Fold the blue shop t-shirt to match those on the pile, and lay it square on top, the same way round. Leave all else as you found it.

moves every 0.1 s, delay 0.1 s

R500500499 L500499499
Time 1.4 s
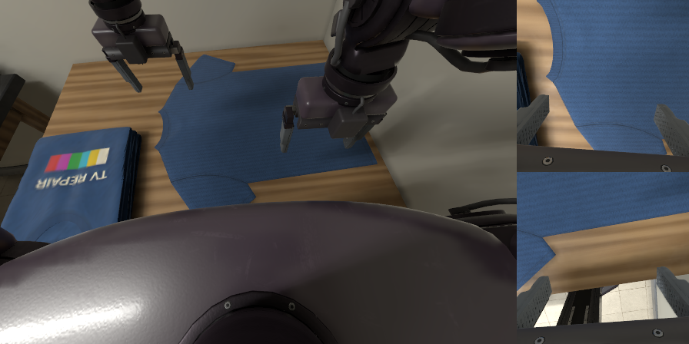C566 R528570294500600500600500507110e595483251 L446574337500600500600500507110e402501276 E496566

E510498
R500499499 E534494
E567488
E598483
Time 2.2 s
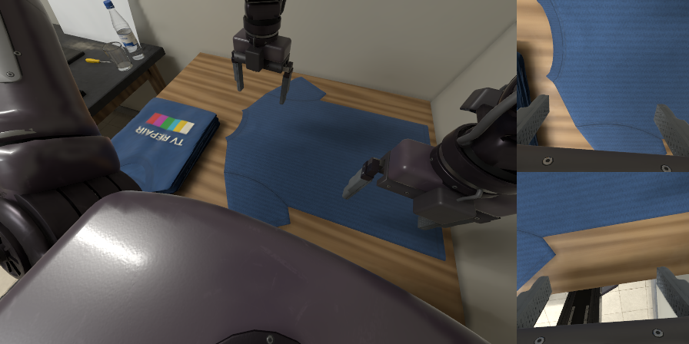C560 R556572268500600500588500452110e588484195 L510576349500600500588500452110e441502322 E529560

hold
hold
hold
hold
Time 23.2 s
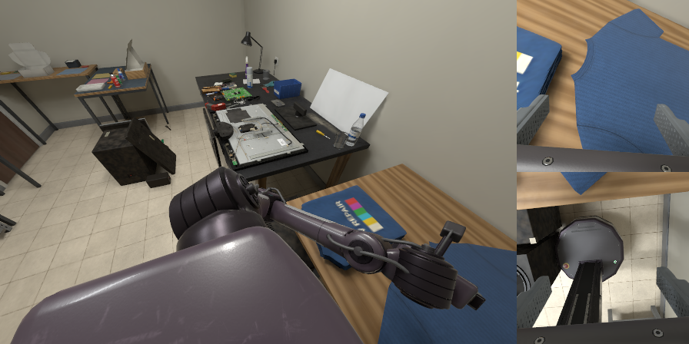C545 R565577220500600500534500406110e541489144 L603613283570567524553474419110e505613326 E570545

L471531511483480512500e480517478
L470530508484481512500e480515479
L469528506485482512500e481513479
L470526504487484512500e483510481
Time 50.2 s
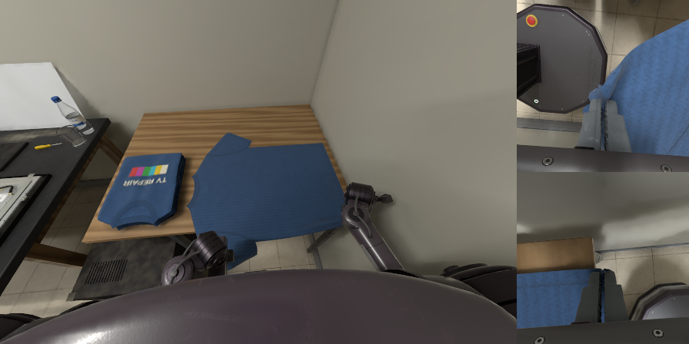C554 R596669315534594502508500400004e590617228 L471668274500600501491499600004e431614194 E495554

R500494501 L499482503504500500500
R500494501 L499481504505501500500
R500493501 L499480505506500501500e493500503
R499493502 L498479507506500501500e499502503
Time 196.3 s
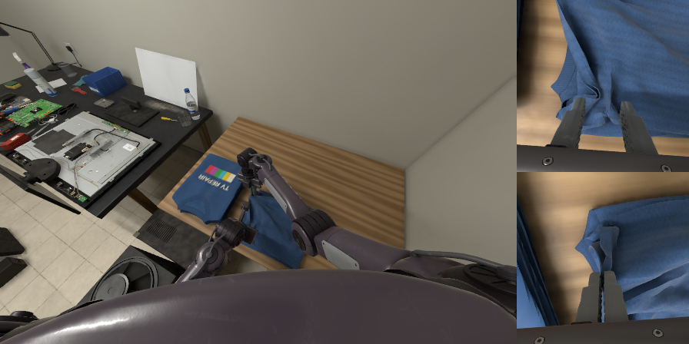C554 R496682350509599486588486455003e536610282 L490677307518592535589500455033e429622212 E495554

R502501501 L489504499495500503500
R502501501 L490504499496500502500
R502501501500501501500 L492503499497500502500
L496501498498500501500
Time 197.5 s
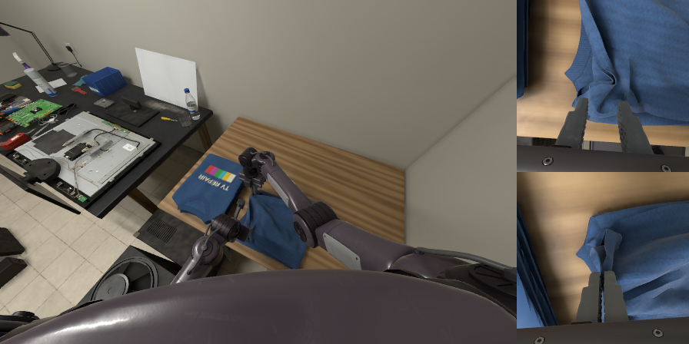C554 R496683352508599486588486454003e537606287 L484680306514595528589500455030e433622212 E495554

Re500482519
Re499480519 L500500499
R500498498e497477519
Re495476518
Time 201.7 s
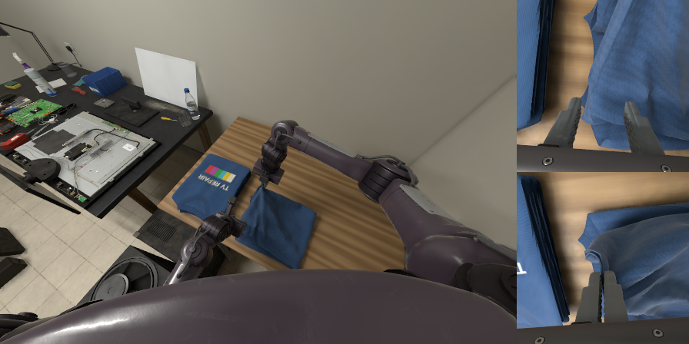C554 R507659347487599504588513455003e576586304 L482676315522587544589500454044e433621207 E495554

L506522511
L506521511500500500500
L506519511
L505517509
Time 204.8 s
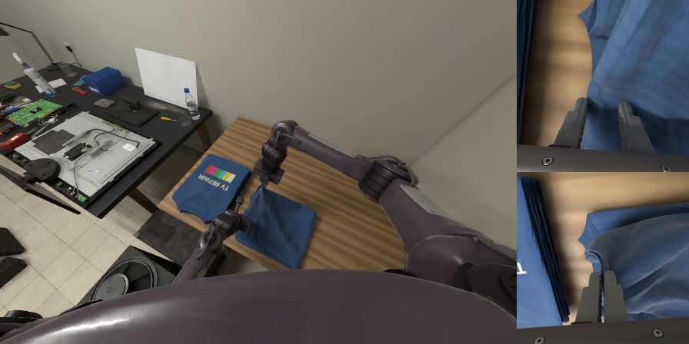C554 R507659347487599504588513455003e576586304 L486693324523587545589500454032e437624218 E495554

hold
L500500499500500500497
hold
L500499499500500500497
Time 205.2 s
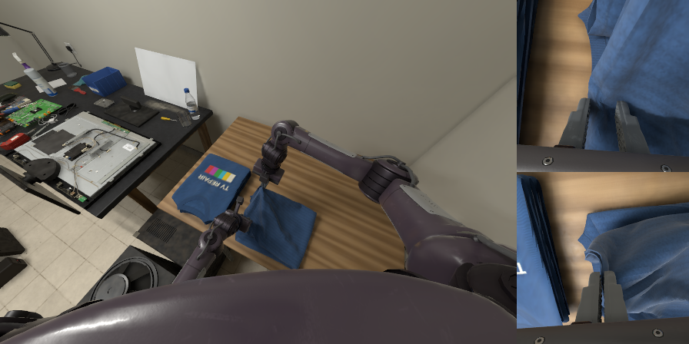C554 R507659347487599504588513455003e576586304 L486693324523587544589500454026e437624218 E495554

hold
L500499499500500500497
hold
L500500499501500500497
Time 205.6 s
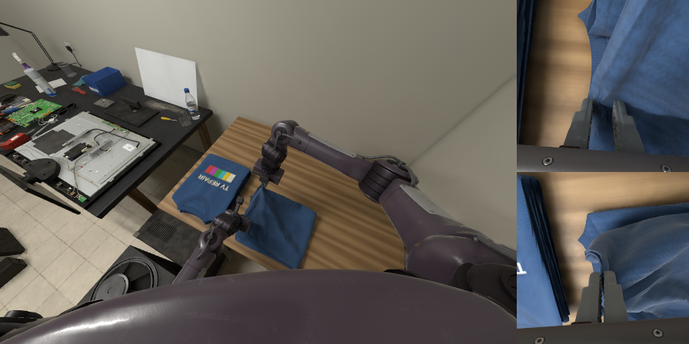C554 R507659347487599504588513455003e576586304 L486693324523587544589500454020e437624218 E495554

hold
L499500499500500500497
hold
L500499499500500500497
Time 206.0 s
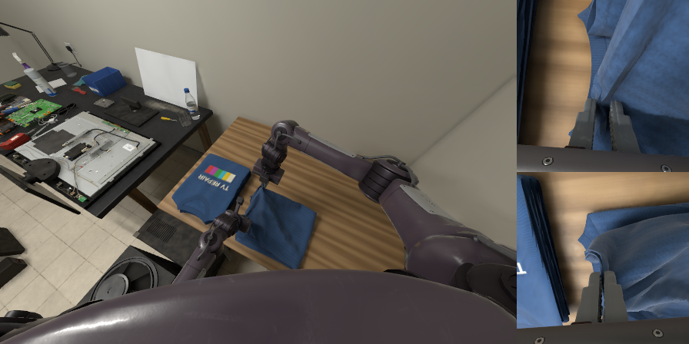C554 R507659347487599504588513455003e576586304 L486693324523586545589500454014e437624218 E495554

hold
L500499499500500500497
hold
L500499499500500500497
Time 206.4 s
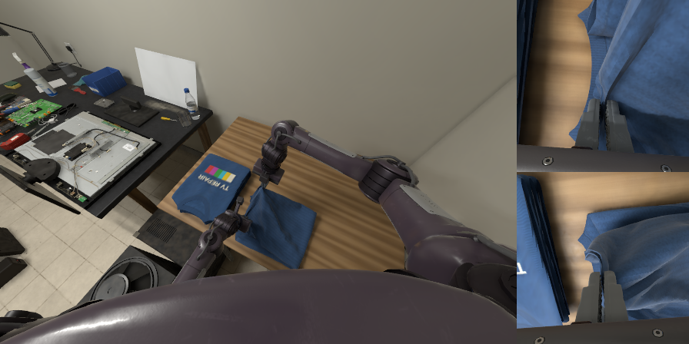C554 R507659347487599504588513455003e576586304 L486693324523586545589500454007e437624218 E495554

hold
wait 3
L500500500500500500506
hold
hold
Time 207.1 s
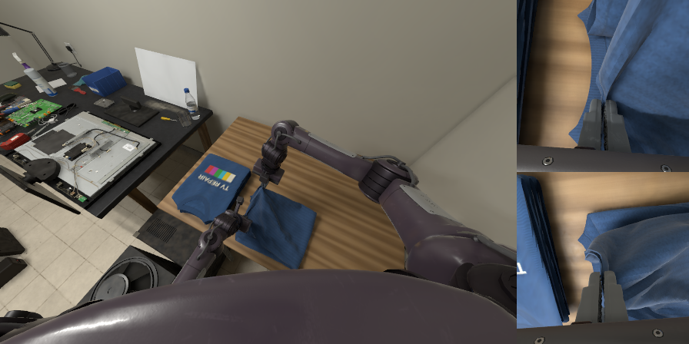C554 R507659347487599504588513455003e576586304 L486693324523587544589500454003e437624219 E495554

hold
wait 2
R499500499 L499495497499500501500
R498502500499500499500e495495504 L499490495498500501500
R497503501e492493506 L499487494498500501500
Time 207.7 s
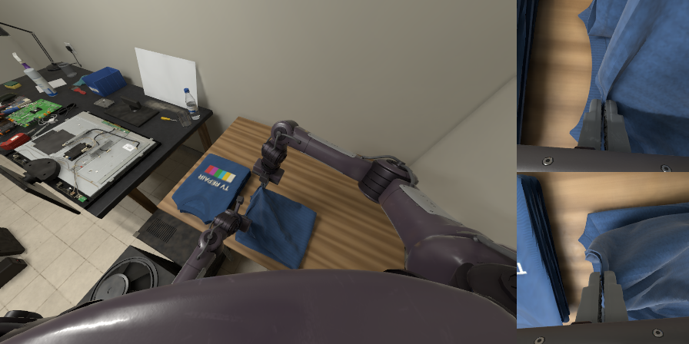C554 R506660347487599503588513455003e576586304 L486692323522587544589500454003e437624219 E495554

R497503502499500498500e491493506 L498486493497500502500
R497505501499501498500e489496505 L498484492496500502500
R496505501499501498500 L498482492496500502500
R497506501499500498500 L497481491496500503500
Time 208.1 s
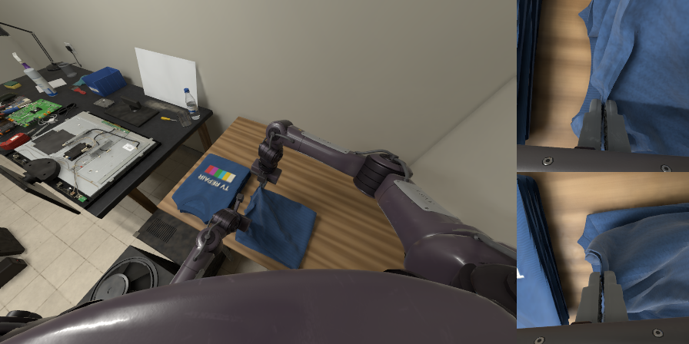C554 R505662348490599501588510454003e573584306 L485686321520590539589500454003e437624217 E495554

R497506502499500497500 L497480490495500503500
R496506502498500497500 L497480489494500503500
R495506502498500497500 L496481489494500503500
R496506503499500498500 L496482489495500503500
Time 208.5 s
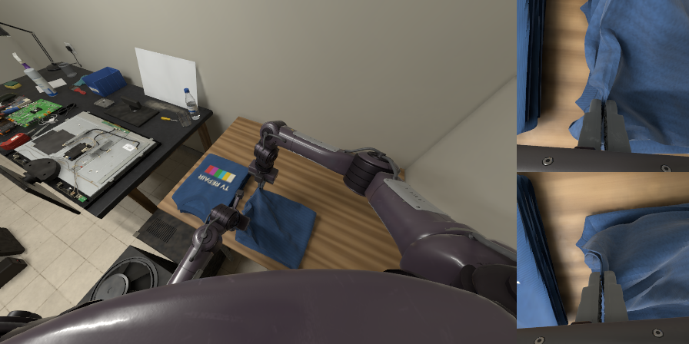C554 R504665349494600499589505454003e566583307 L484678317517593533589500454003e437624216 E495554

R497506502500500498500 L497483490496500502500
R498505501500500498500 L498486490496500502500
R498503501499500498500 L498488492496500502500
R499501500 L499493495
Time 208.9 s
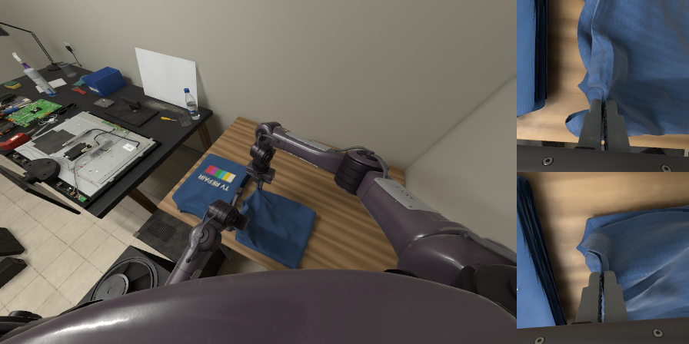C554 R502668351497600498589501454003e561583308 L482670312513596526589500454003e438624215 E495554

R500500499
hold
hold
hold
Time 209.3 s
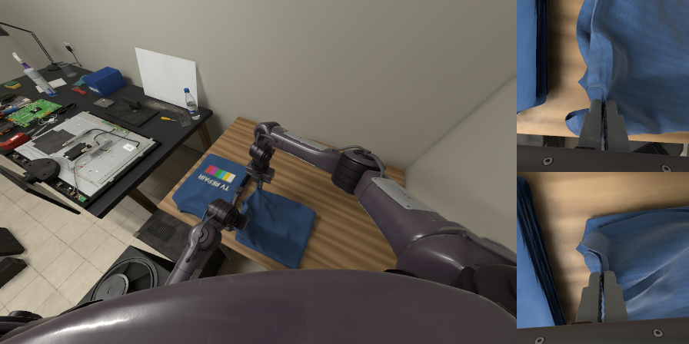C554 R502668351498600497589500454003e559583308 L482669312512596525589500454003e438624215 E495554

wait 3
R501499499 L501499500 B500502499
R502499500 L503499500 B499503499
R503499501 L503499500 B499504498
R503499500500499500500 L503500500500499500500 B499506498
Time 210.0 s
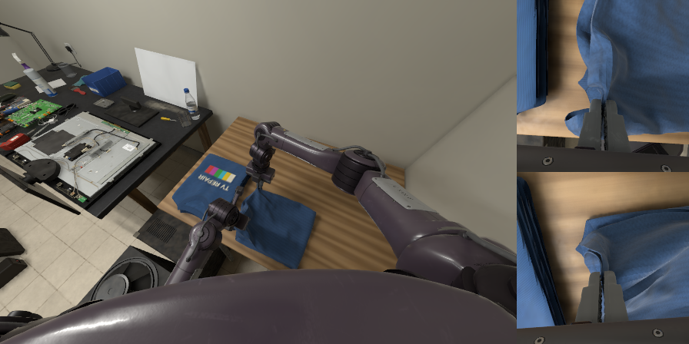C554 R502668351498600497589500454003e559583308 L483669312512596525589500454003e438624216 E495554

R504499501 L505500501 B498507497
R504499502 L505499502 B498508497
R505499501 L506499501 B498509496
R506499502500499500500 L507499501500499500500 B498510496
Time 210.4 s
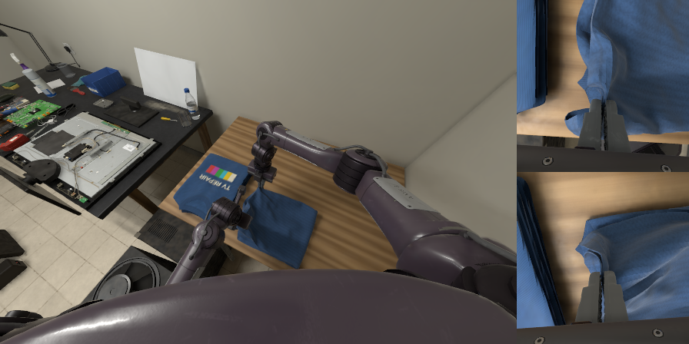C554 R504668352498600497589500455003e560582308 L485669313512596525589500455003e438624218 E495554

R507499503 L508499502 B497511496
R508499503500499500500 L509499503501499500500 B497512495
R508499502 L509500503 B497513495
R508499503501499500500 L509500503500499500500 B497514495
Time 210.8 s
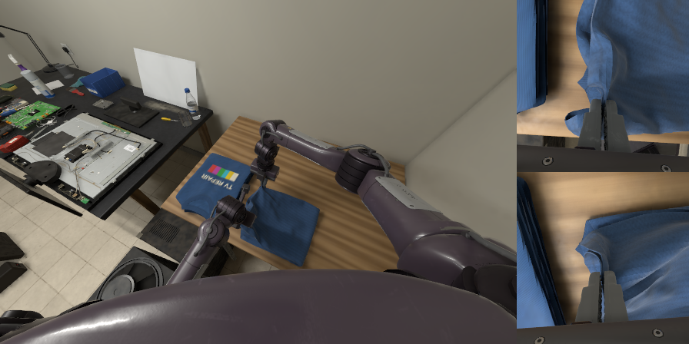C554 R507668354498600496590500456003e561582308 L488669314512596525590501456003e437625221 E495554

R508499504 L510499503500499499500 B497515494
R509499504500499500500 L510499503500499500500 B497515494
R509499504500498500500 L511500503500498500500 B497515494
R509499504 L511499504 B496516494
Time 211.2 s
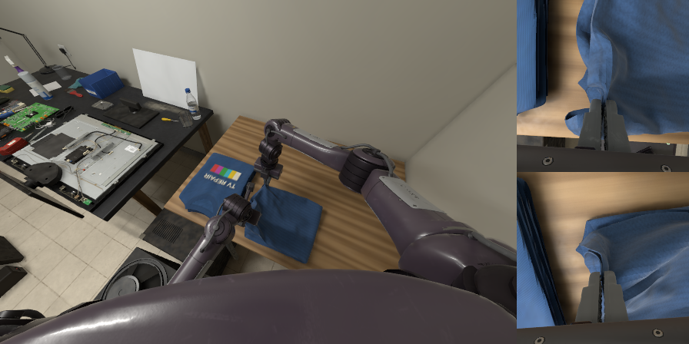C554 R511668356498600497590501457003e563582309 L493669316511596525591501458003e438625226 E495554

R510499504500499500500 L511499504500499500500 B496516494
R510499504500499500500 L511499503500499500500 B496516494
R509499504500499500500 L511499503500499500500 B497516493
R509499504500499500500 L511499504 B497517493
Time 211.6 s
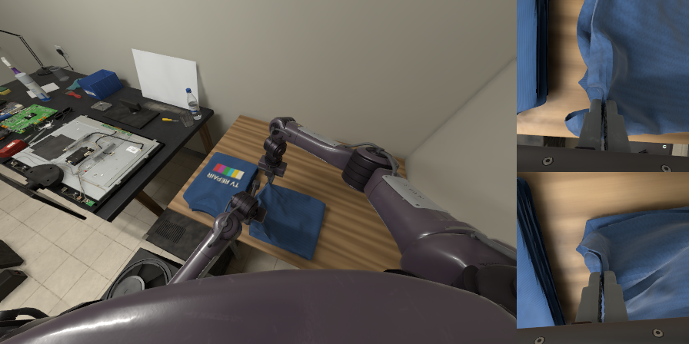C554 R515668358498600497591501459003e564581308 L497669318511596525591501459003e438625230 E495554

R509499504500499500500 L511499504500499500500 B496516494
R509499504500499500500 L510499504 B496516494
R509499504500499500500 L510499503500498499500 B497515494
R509499504500499500500 L510499503 B497515494
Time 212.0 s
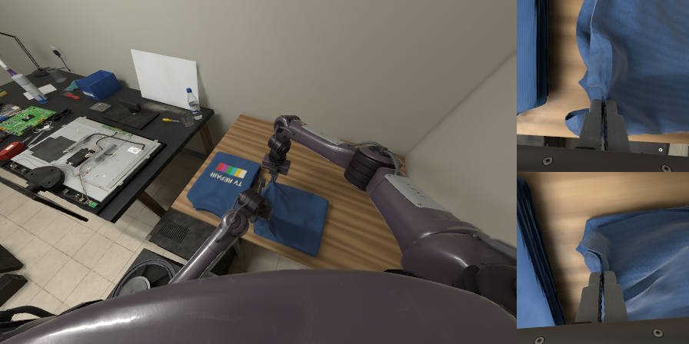C554 R519668360498600497592501461003e566580308 L502669320510596525592501461003e440625235 E495554

R508499504500499500500 L510499504501499500500 B497514495
R507499503501499500500 L509500504 B497513495
R506499503501499500500 L508499504500499500500 B497512495
R507499503500499500500 L508499503 B497512495
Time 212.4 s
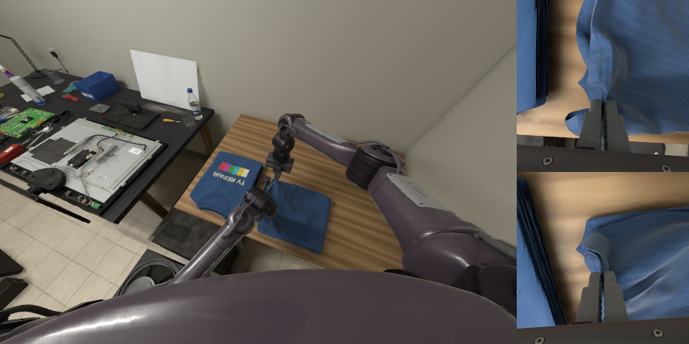C554 R523668363498600497593501462003e567579309 L507669322510596526593501463003e443625239 E495554

R507498502500499500500 L507499502500499500500 B497511496
R505499502 L506500502 B498510496
R504499502 L505499501 B498509496
R504499501500499500500 L505499501 B498507497
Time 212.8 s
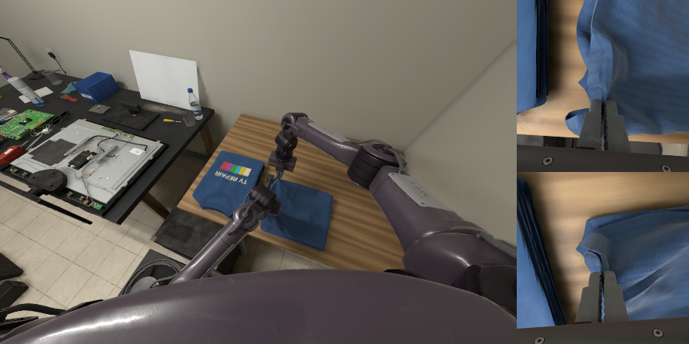C554 R526668365498600497593501464003e567579309 L510670324510596526593500464003e445625242 E495554

R504499500 L504499501500499500500 B499506498
R503499500 L503499501 B499505498
R502499500 L502499501 B499504498
hold
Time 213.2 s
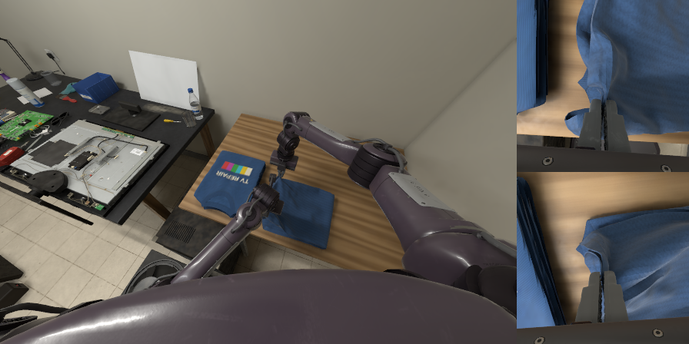C554 R527668366498600497593501464003e567578309 L512669325509596526594500465003e446625243 E495554

hold
hold
hold
hold
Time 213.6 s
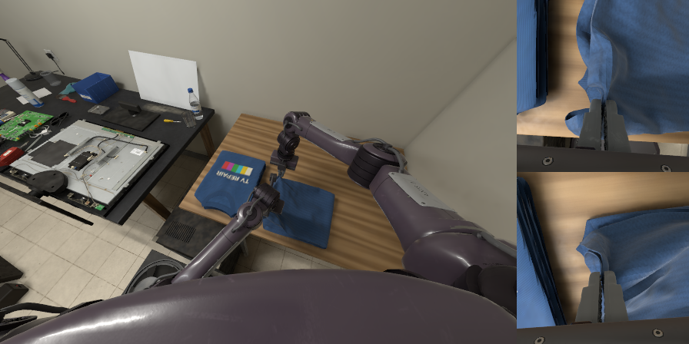C554 R528668366498600497593501464003e567578309 L512669325509596526594500465003e446624243 E495554

hold
hold
Le499499504
hold
Le498499508
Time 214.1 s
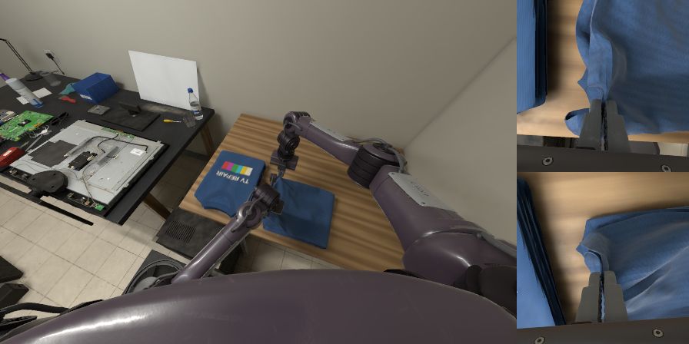C554 R528668366498600497593501464003e567578309 L512669325509596526594500465003e446624244 E495554

hold
Le499497511
L500499499e500496513
Le500496514
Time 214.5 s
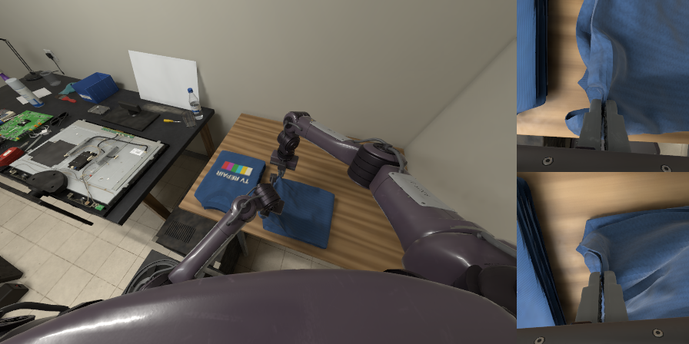C554 R528668366498600497593501464003e567578309 L512669325509596526594500465003e444624247 E495554

Le501496515
Le500495517
Le500495518
Le499493520
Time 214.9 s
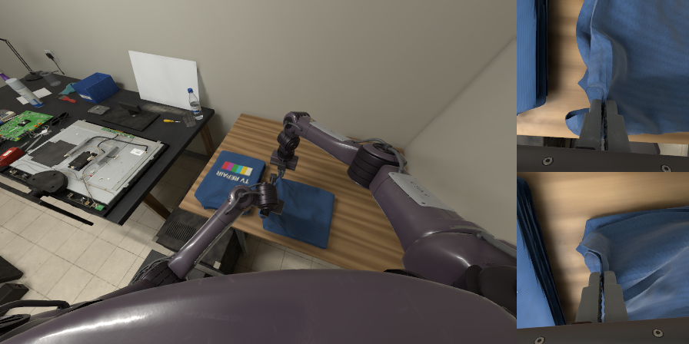C554 R528668366498600497593501464003e567578309 L512669325509596526594500465003e443622253 E495554

Le497491522
Le495489525
Le493487527
Le491484529
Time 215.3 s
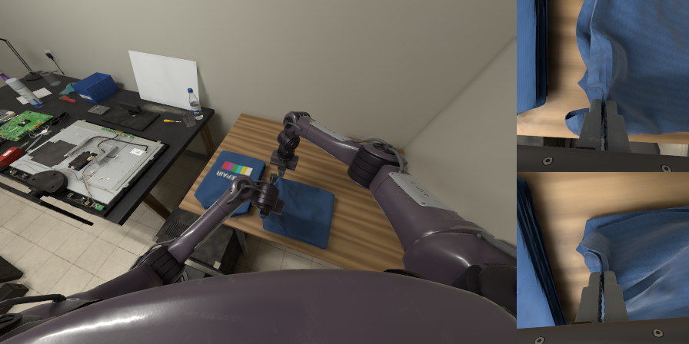C554 R528668366498600497593501464003e567578309 L512669325510596526594500465003e441618262 E495554

Le490480530
Le489477531
Le490475531
Le491474530
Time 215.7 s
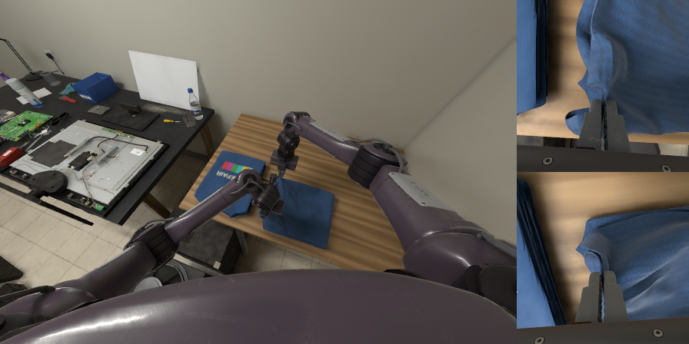C554 R528668366498600497593501464003e568578309 L512669325509596526594500465003e436610274 E495554

Le493471529
L500498499e495469528
R500498498 Le497470525
R502494497501500501500 L501494498499500498500
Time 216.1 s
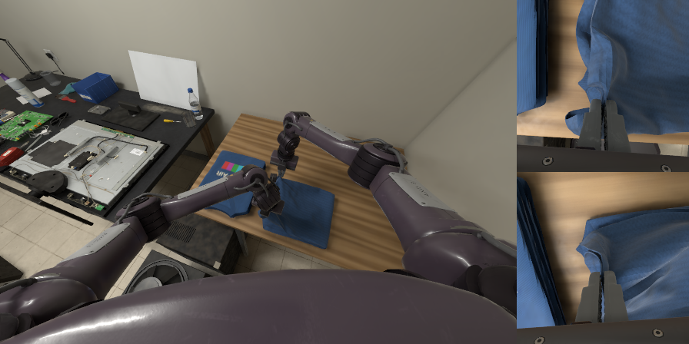C554 R528668366498600497593501464003e568578309 L512669325509596526594501465003e433598287 E495554

R504490497503500503500 L504489496498500497500e498492505
R506487496503500504500 L506487495498500496500e499495502
R507486495503500504500 L508486495498500496500
R508486495503500504500 L507485495498500496500
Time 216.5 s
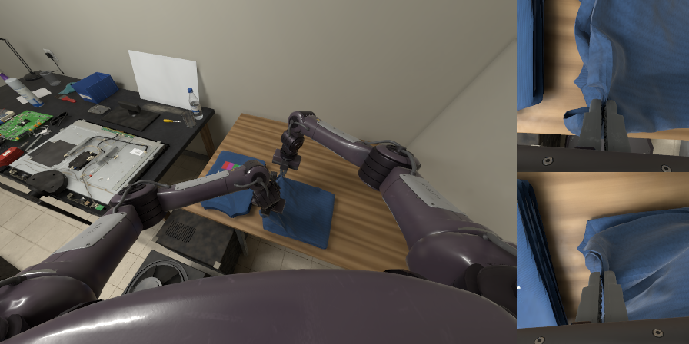C554 R529665365494600500593505465003e575578307 L514666324513596524594496465003e432593290 E495554

R508485496504501504500 L508484495498500495500
R509484496504501504500 L508484495498500495500
R510483495504500505500 L509483495498500494500
R511482494504500506500 L511482494497500494500e498492506
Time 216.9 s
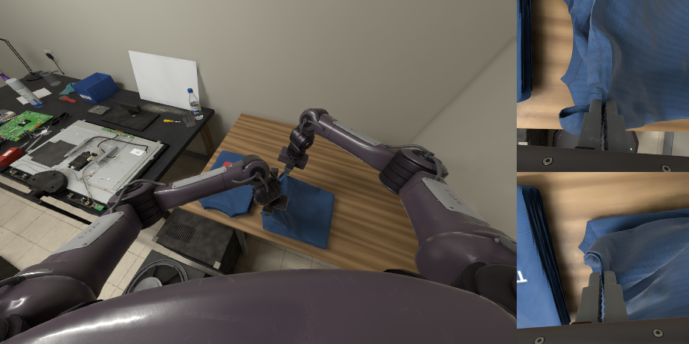C554 R533660364489599505593512464003e586578303 L517660322519596521593489465003e431593291 E495554

R511482494505500506500 L511481493497500494500e499487509
R512482494505500506500 L512481493497500494500e499489507
R513481494505500506500 L513481493497500493500e499489506
R514481494505501506500 L514480493497500493500e499488506
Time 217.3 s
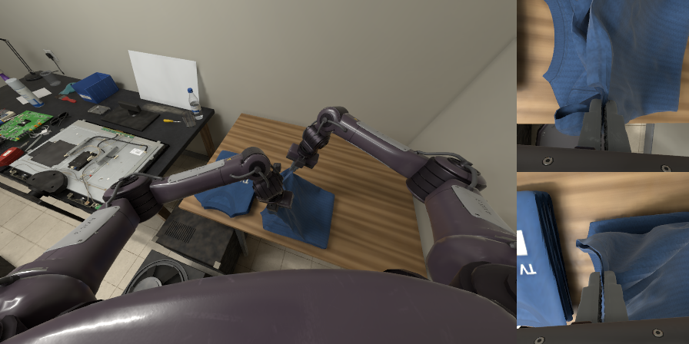C554 R539651362480597513591524466003e599577296 L523651320528595517592479466003e431588293 E495554

R515481493506501506500 L515480493496500493500e501493504
R515480492506501506500 L516480493496501492500e502497502
R516480492506501506500 L516480492496501492500
R518480492506501506500 L517480492496500492500
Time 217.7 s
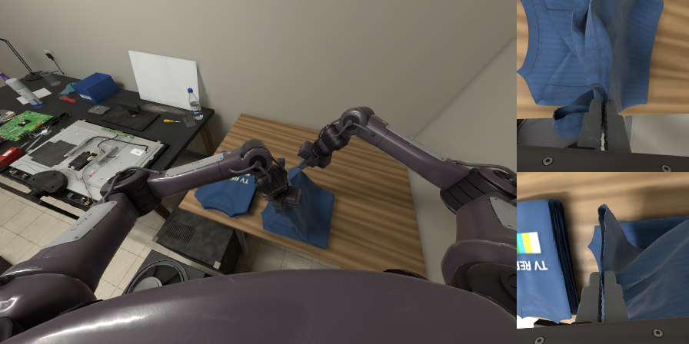C554 R545643360471593521588534467003e610574286 L530643317538592511589467467003e431585295 E495554

R519480492506502505500 L519480491496500492500
R519480491506502505500 L520479491497501492500
R520480491506502505500 L520479491497501492500
R521480490506502506500 L521480491496501492500
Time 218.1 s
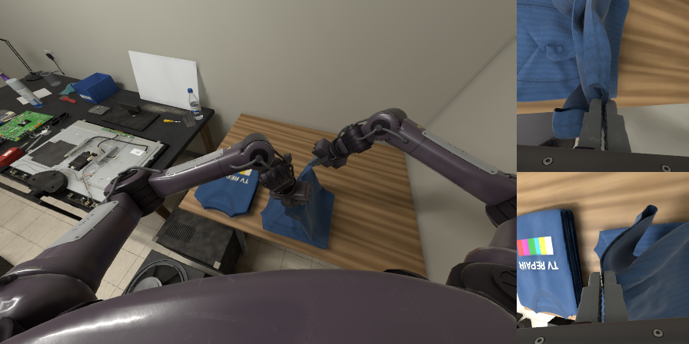C554 R554634357465588531584544468003e620569274 L538634314549587506584455469003e433586295 E495554

R521480490506502506500 L521481490496501492500
R521482490506502505500 L521482491496500492500
R521483491506502505500 L522483490496500492500
R522485491506502505500 L522485490496501492500
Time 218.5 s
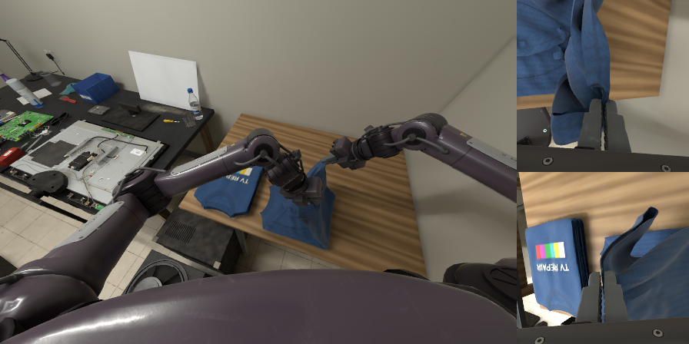C554 R564626353459582540579554470003e628559260 L548626311559581500577444471003e436587296 E495554

R522486490506502505500 L522487490496501492500
R522488490505502505500 L521489491497500493500
R521489490504502504500 L521490491498500493500
R521490491503501503500 L521490490498500494500
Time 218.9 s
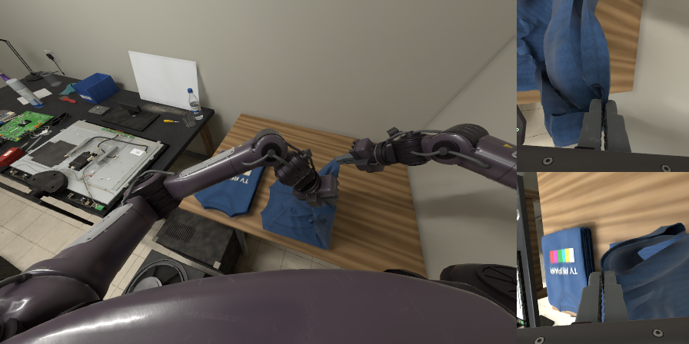C554 R574621350455575548574562473003e630547248 L558621307567574495570434474003e441589295 E495554

R521492490502501502500 L521491490498499494500
R521492491502501502500 L520492492499499494500
R520493491502500502500 L519493491499500494500e512501499
R519493491501500502500 L519493491499500495500
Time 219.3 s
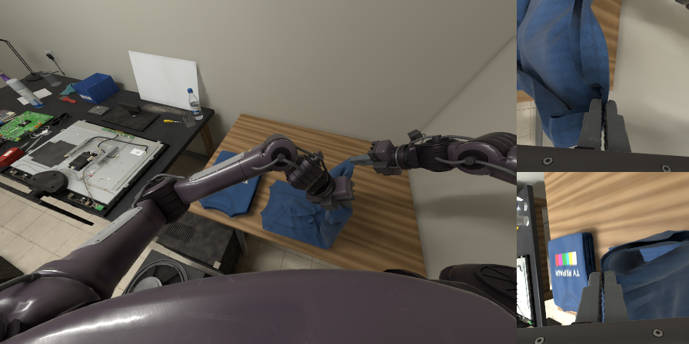C554 R582617346453572551571565473003e630539240 L567618304573568494565428476003e446591294 E495554

R519494491501501502500e498495491 L519493491499499495500
R518495492502501502500e499498490 L517495492499499495500
R516495493502501502500e499497492 L516495492499500496500
R515496493e499495494 L515496492499500496500
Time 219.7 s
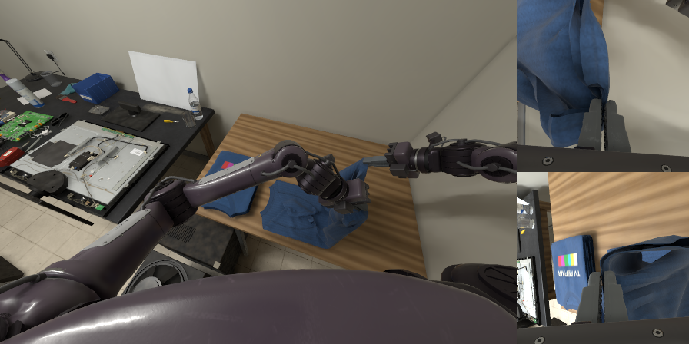C554 R592615343451569553568568475003e629535234 L576615300578562493559422478003e451592293 E495554

R514497493501500501500e499496495 L514497493499500496500
R513497494502500502500e499497496 L513497494499500497500
R511497494 L511497494499500497500
R506498495 L506498495
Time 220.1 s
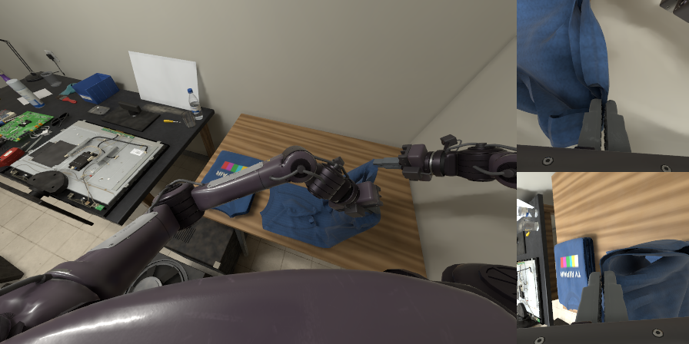C554 R599613341449567555567570476003e628532231 L583614298581558492555419480003e455593291 E495554

R501498498500501500500
hold
R498499499
hold
